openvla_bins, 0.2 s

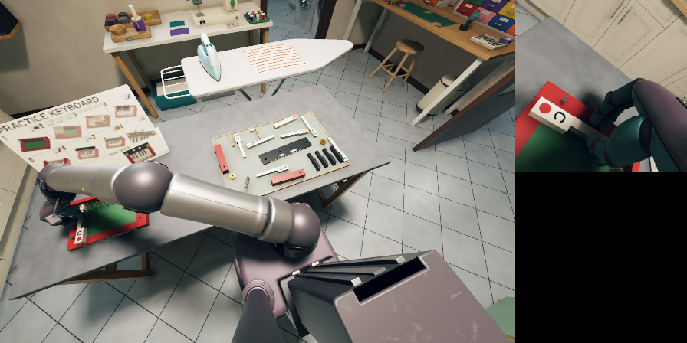R -643 168 609, -4 52 85, -94 28 -22, 13, tips 16 33 124, 24 61 125, 6 61 125, -10 43 56, -22 42 51. Base. Head -20 60. Camera 666, 0 -50 -87

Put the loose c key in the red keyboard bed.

129 123 125 123 130 128 39 128 127 128 128 129 128 128 128 128 128 127 131 127 128 130 128 128 128 128 128
